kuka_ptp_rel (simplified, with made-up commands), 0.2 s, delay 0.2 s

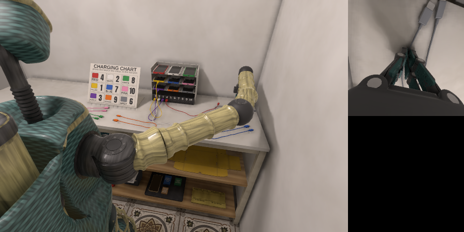R joints 97 57 83 49 93 92 -95, 852 -740 777, 0 0 -100, -100 5 0, 6. Torso joints 406. Base. Camera -329 -454 1392, 84 11 -54, 15 -99 3

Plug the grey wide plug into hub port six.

PTP_REL {A1 0.18, A2 -0.03, A3 -0.02, A4 0.32, A5 -0.01, A6 0.14, A7 0.35}
GRIP(0.0)
